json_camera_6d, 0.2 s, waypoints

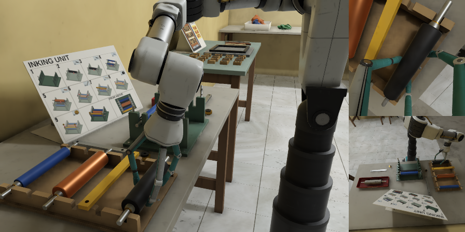R -69 168 715, -29 85 45, 90 40 -18, 65, tips 0 -18 200, 42 28 200, -40 28 200. Camera 457, 0 -93 -37
{"arm": {"position": [-0.069, 0.168, 0.715], "rotation": [0.329, -0.350, 0.877, 0.899, 0.400, -0.177], "gripper": 0.065, "thumb": [0.000, -0.018, 0.200], "index": [0.042, 0.028, 0.200], "middle": [-0.040, 0.028, 0.200]}}

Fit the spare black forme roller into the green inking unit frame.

{"arm": {"position": [-0.068, 0.144, 0.704], "rotation": [0.320, -0.349, 0.881, 0.902, 0.397, -0.171], "gripper": 0.050, "thumb": [0.000, -0.017, 0.199], "index": [0.043, 0.022, 0.200], "middle": [-0.037, 0.017, 0.200]}}
